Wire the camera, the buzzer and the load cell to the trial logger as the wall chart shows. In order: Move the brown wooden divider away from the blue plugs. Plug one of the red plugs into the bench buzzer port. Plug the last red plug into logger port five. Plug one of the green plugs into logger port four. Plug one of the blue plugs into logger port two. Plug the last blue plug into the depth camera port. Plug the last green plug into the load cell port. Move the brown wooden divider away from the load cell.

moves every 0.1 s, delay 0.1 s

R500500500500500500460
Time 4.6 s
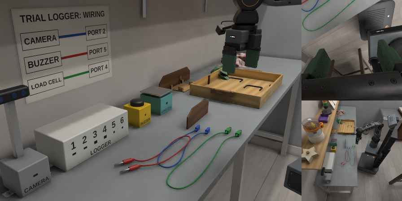C520 R566549454500600499580500561094e650502446

R498504506500503500460
R496509515500509499460
R493517527500516498460
R490522537500522497460
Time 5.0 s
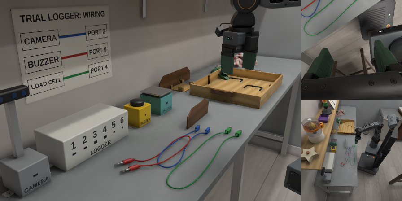C520 R565552459501600499585499553078e649502447

R489526544500525497463
R488528549500527498500
R487529550500527499500
R486529551501526499500
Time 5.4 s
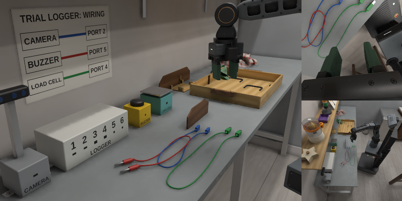C520 R560563478505600498598496519042e639505452

R486529550501526500500
R485529548502525501500
R486529547502524501500
R485531548502524502500
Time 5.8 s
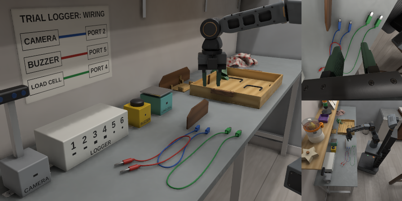C520 R555574496504600497599495486036e628511461

R486532548502523503500
R488532545502522503500
R492530533502516502500
R496528516502508501500
